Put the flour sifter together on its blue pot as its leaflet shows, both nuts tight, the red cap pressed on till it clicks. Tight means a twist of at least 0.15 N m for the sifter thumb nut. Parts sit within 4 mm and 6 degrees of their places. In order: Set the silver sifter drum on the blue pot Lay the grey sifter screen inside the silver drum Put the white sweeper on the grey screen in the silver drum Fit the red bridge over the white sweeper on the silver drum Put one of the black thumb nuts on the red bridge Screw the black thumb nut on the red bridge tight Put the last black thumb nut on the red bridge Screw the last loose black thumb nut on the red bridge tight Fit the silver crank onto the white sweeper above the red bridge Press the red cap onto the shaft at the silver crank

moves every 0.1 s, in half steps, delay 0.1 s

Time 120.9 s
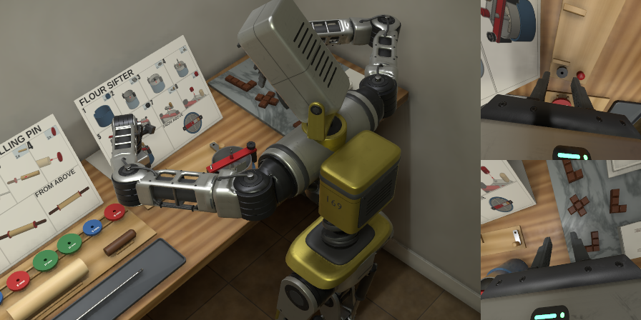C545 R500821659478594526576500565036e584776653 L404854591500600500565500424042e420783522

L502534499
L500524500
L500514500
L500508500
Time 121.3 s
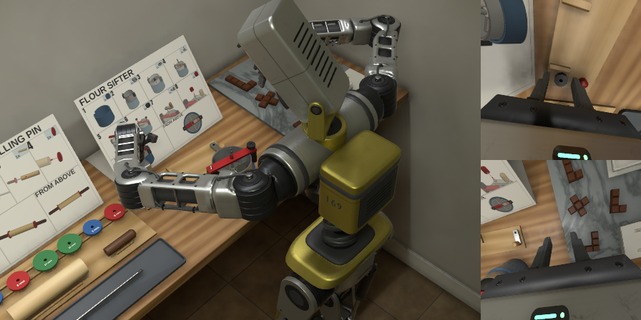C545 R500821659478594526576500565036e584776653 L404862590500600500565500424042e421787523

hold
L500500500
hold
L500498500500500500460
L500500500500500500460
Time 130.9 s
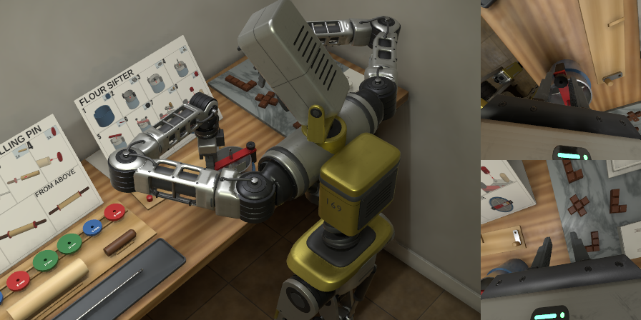C545 R500821659478594526576500565036e584777653 L459832582500600500484500599032e419770522

L500500500500438500500
L500500500500478500500
hold
L500500500500502500482
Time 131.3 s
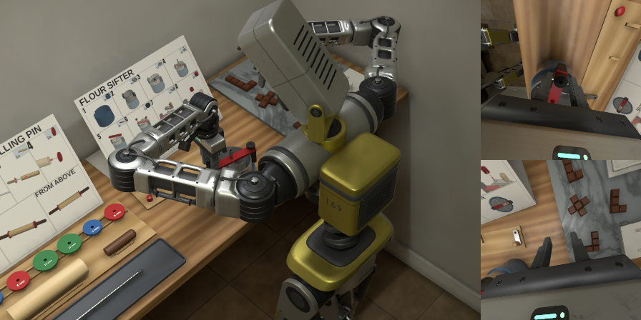C545 R500821659478594526576500565036e584777653 L459832582500600500440500580032e419770522

hold
hold
hold
L500500500500506500500
L500500500500544500500
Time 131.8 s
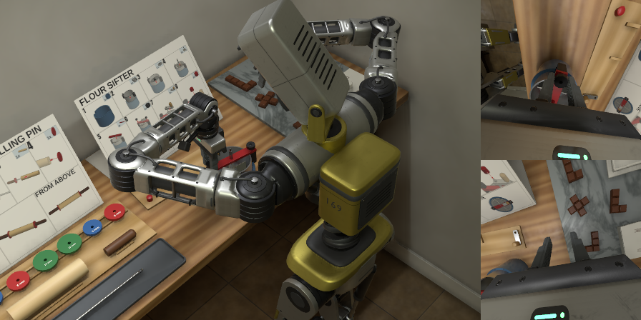C545 R500821659478594526576500565036e584777653 L459832582500600500441500581025e419770522

L500500500500586500500e500496500
L500500500500604500500
L500500500500608500500
L500500500500608500500
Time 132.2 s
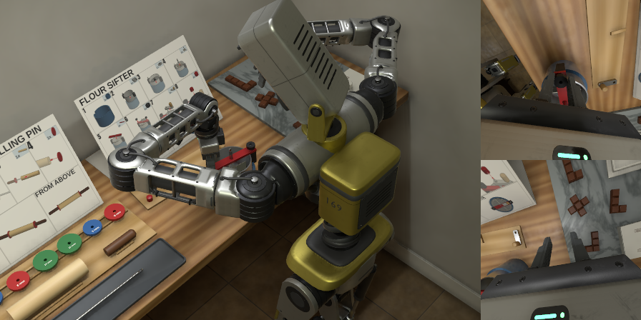C545 R500821659478594526576500565036e584777653 L459832582500600500490500600025e419770522

L500500500500606500500
L500500500500606500500
L500500500500608500500
L500500500500608500500e499498498
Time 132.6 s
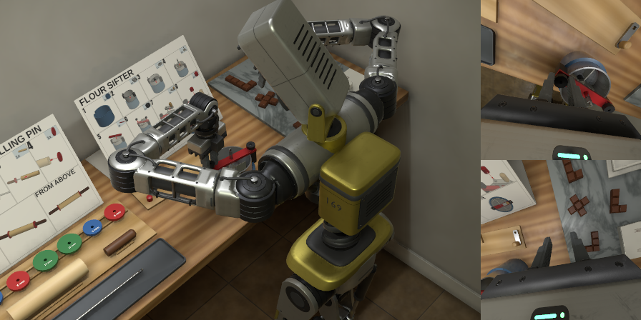C545 R500821659478594526576500565036e584777653 L459832582500600500566500575025e419771522

L500500500500608500500
L500500500500606500500
L500500500500606500500
L500500500500608500500e499498498
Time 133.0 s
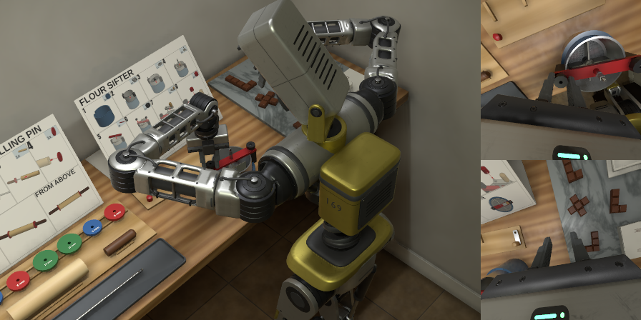C545 R500821659478594526576500565036e584777653 L459832582500600500600500503025e419771522

L500500500500608500500
L500500500500608500500
L500500500500606500500
L500500500500606500500
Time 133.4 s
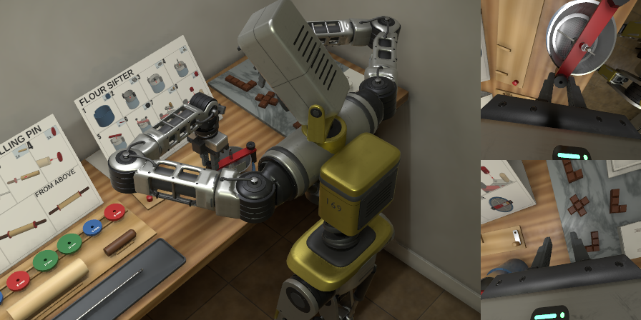C545 R500821659478594526576500565036e584777653 L459832582500600500570500429025e419771522

L500500500500608500500e500498500
L500500500500608500500
L500500500500608500500
L500500500500606500500
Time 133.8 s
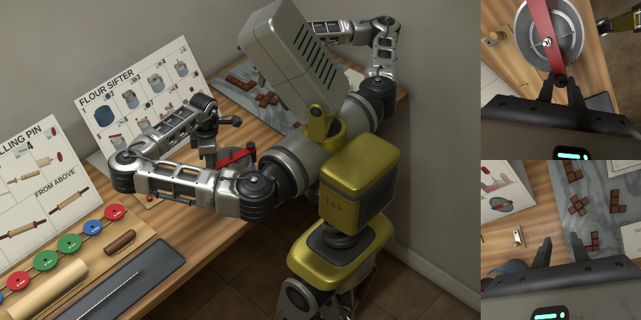C545 R500821659478594526576500565036e584777653 L459832582500600500496500400025e419772522

L500500500500606500500
L500500500500608500500
L500500500500608500500e500494500
L500500500500606500500
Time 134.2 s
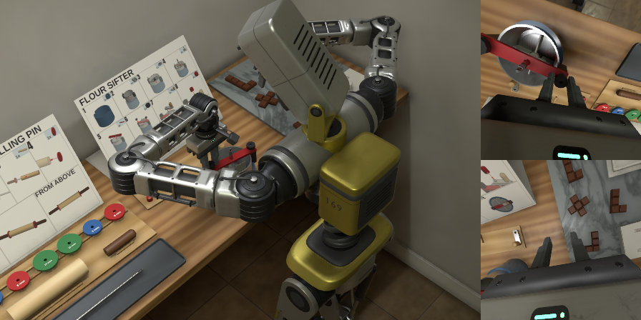C545 R500821659478594526576500565036e584777653 L459832582500600500424500435025e419772522

L500500500500606500500
L500500500500608500500
L500500500500600500500
L500500500500562500500
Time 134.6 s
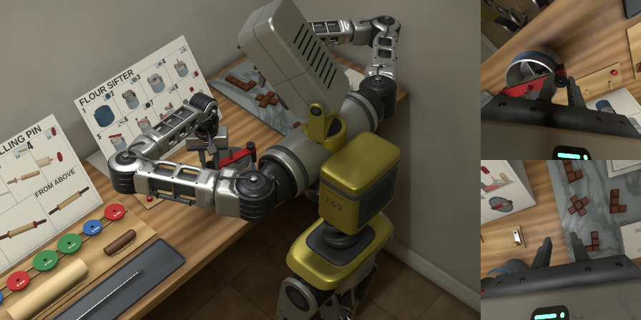C545 R500821659478594526576500565036e584777653 L459832582500600500401500511025e419772522

L500500500500522500500
hold
hold
L500500500500500500514
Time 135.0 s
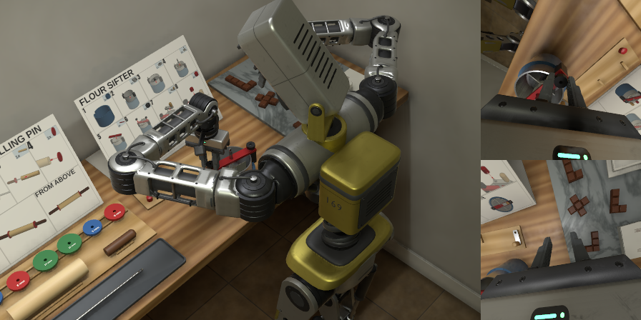C545 R500821659478594526576500565036e584777653 L459832582500600500408500538025e419772522

L500500500500500500508
hold
hold
L500500500500492500500
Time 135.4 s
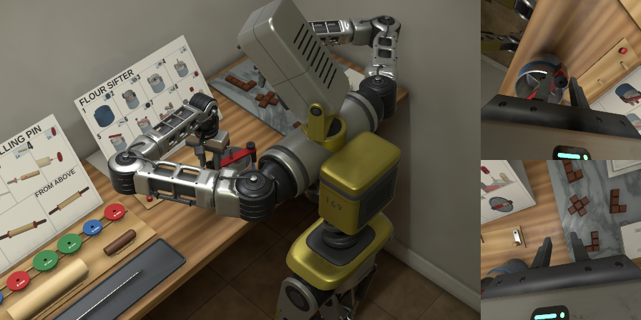C545 R500821659478594526576500565036e584777653 L459832582500600500408500538033e419772522

L500500500500454500500
L500500500500414500500
L500500500500396500500
L500500500500394500500
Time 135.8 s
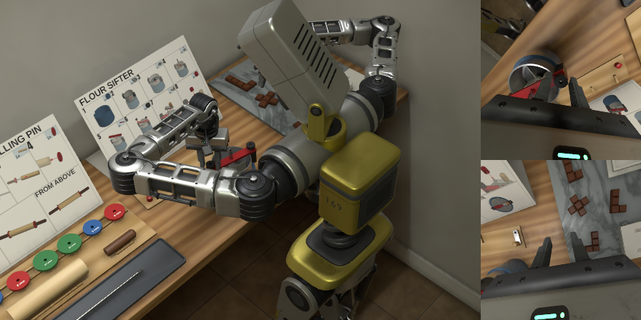C545 R500821659478594526576500565036e584777653 L459832582500600500400500505033e419773522

L500500500500392500500
L500500500500392500500e499496498
L500502500500394500500
L500500500500394500500
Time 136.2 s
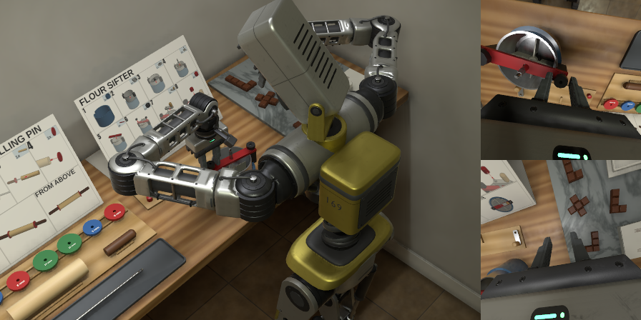C545 R500821659478594526576500565036e584777653 L459832582500600500428500430033e419773522

L500500500500392500500
L500500500500392500500
L500500500500394500500e499498498
L500500500500394500500
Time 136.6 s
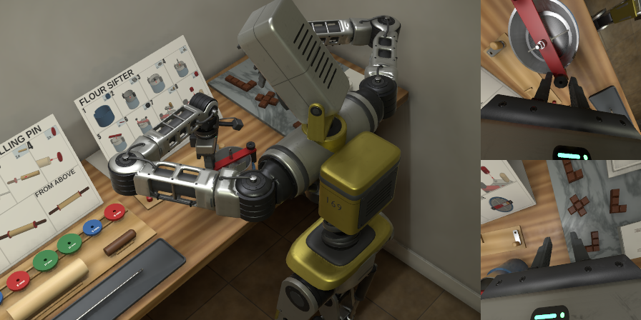C545 R500821659478594526576500565036e584777653 L459832582500600500502500400033e419773522

L500500500500392500500
L500500500500392500500
L500500500500392500500e499496498
L500500500500394500500
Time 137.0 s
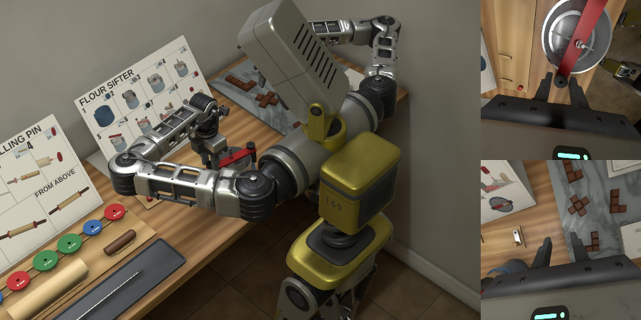C545 R500821659478594526576500565036e584777653 L459832582500600500575500433033e419773522

L500500500500394500500
L500500500500392500500
L500500500500392500500
Re500502500 L500500500500394500500e501494502
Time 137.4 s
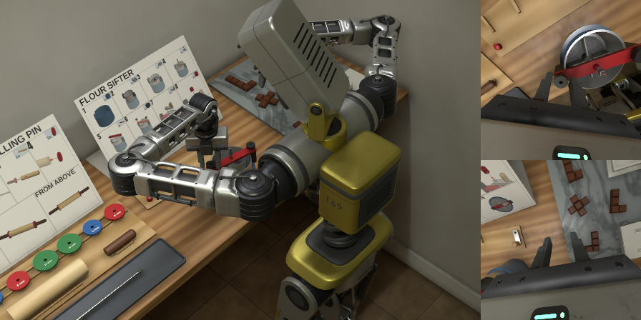C545 R500821659478594526576500565036e584777653 L459832582500600500600500509033e419773522

L500500500500394500500
L500500500498392501500
L500500500498392501500
L500500500500394500500
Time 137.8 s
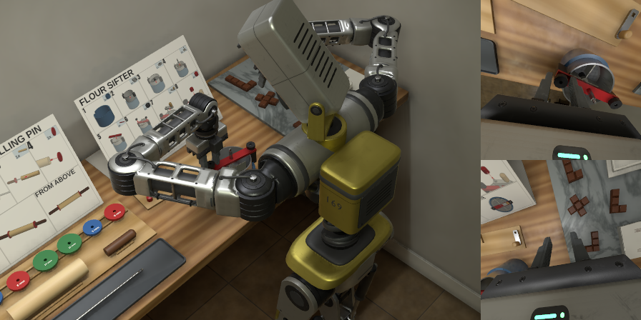C545 R500821659478594526576500565036e584777653 L459832582500600500561500579033e419773522

L500500500500394500500
L500500500500392500500e501496502
L500500500500392500500
L500500500500400500500
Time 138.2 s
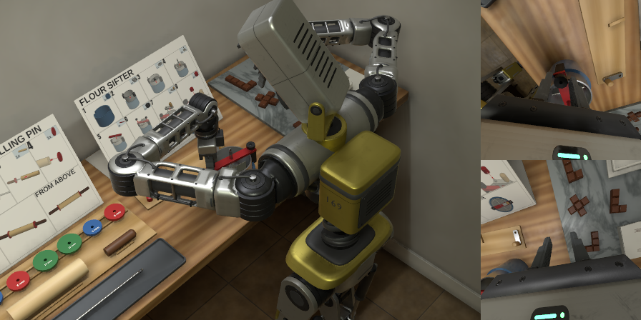C545 R500821659478594526576500565036e584777653 L459832582500600500484500599033e419773522

L500500500500438500500
hold
hold
L502500499500500500481
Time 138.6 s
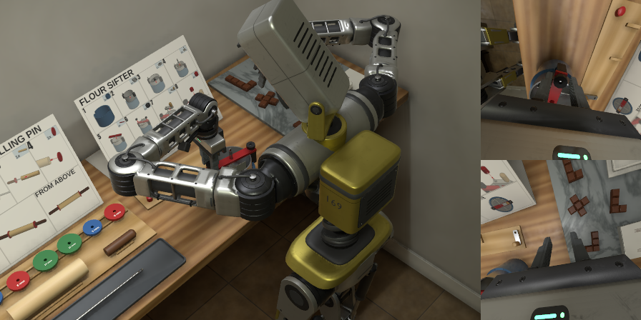C545 R500821659478594526576500565036e584776653 L459832582500600500440500580033e419773522

hold
hold
hold
L500500500500508500500
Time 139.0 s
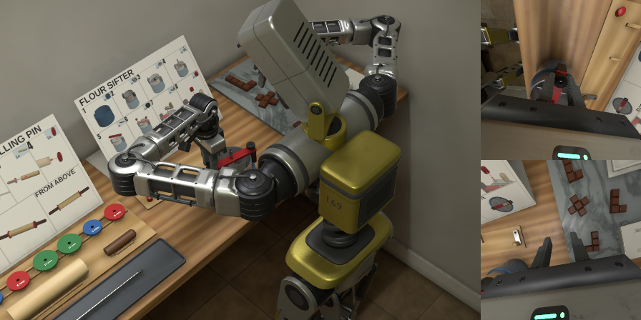C545 R500821659478594526576500565036e584776653 L459832582500600500440500580024e419773522

L500500500500546500500
L500500500500586500500
L500500500500604500500
L500500500500608500500
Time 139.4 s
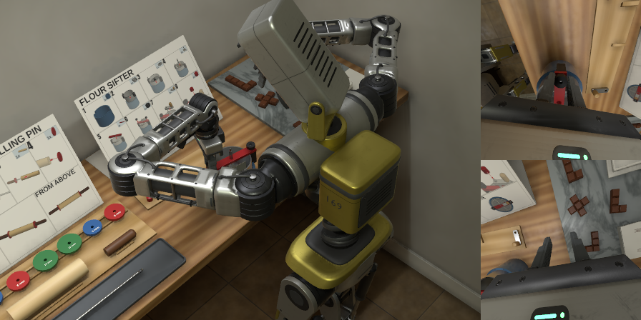C545 R500821659478594526576500565036e584776653 L459832582500600500470500595024e419774522

Re498500501 L500500500500608500500e501494502
L500500500500606500500
L500500500500606500500
L500500500500608500500
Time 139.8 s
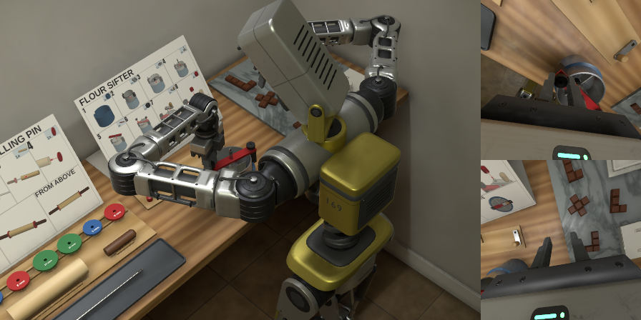C545 R500821659478594526576500565036e584777653 L459832582500600500549500587024e419773522

L500500500500608500500
L500500500500606500500e501494502
L500500500500606500500
L500502500500608500500
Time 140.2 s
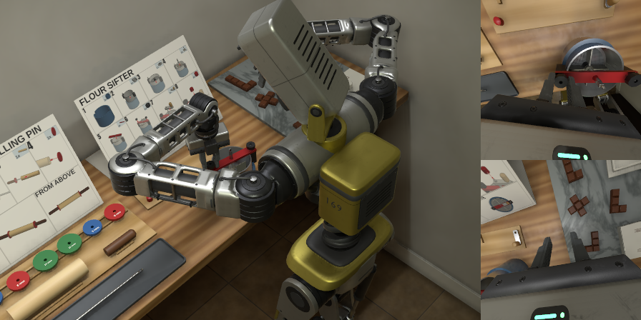C545 R500821659478594526576500565036e584776653 L459832582500600500597500523024e419773522

L500502500500608500500
L500502500500608500500
L500502500500608500500
L500502500500606500500e499498498
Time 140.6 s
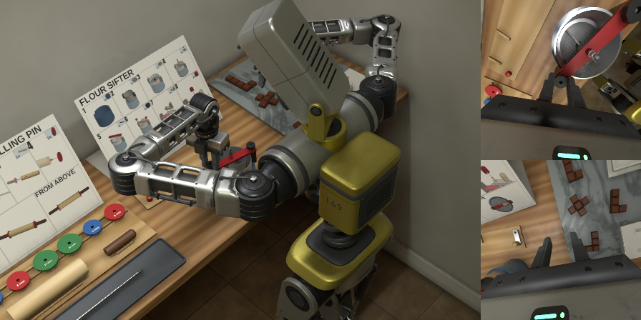C545 R500821659478594526576500565036e584776653 L459832582500600500583500444024e419773522

L500502500500606500500
L500502500500608500500
L500502500500608500500
L500502500499606498500
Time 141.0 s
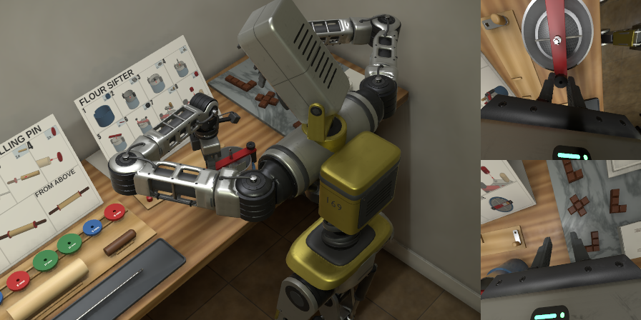C545 R500821659478594526576500565036e584776653 L459832582500600500516500401024e419773522

L500502500499606498500e499496498
Re500506500 L500502500500608500500
L500502500500608500500
L500502500500608500500
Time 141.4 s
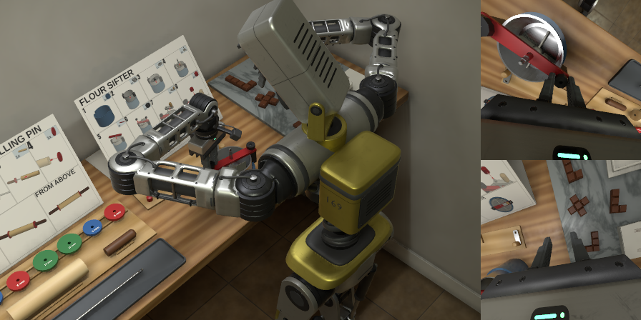C545 R500821659478594526576500565036e584776653 L459832582500600500439500421024e419773522

L500502500500608500500
L500502500500606500500e500494500
L500502500500606500500
L500502500500600500500
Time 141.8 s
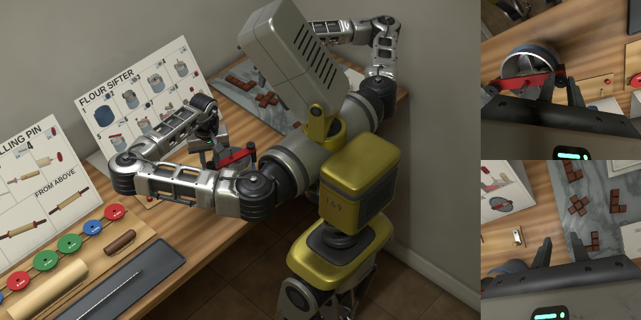C545 R500821659478594526576500565036e584777653 L459832582500600500400500490024e419773522

L500502500500562500500
L500502500500522500500
hold
hold
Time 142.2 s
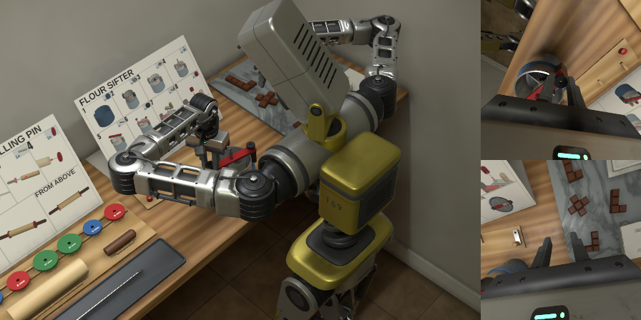C545 R500821659478594526576500565036e584777653 L459832582500600500408500538024e419773522

L500502500500498500514
L500502500500498500509
hold
hold
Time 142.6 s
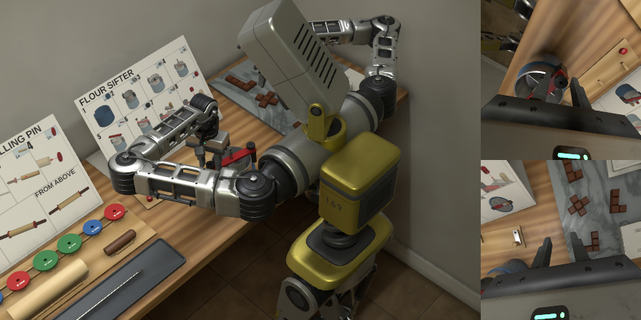C545 R500821659478594526576500565036e584777653 L459832582500600500407500538036e419773522

L500498500500492500500
L500498500500454500500
L500500500500414500500
L500500500500396500500
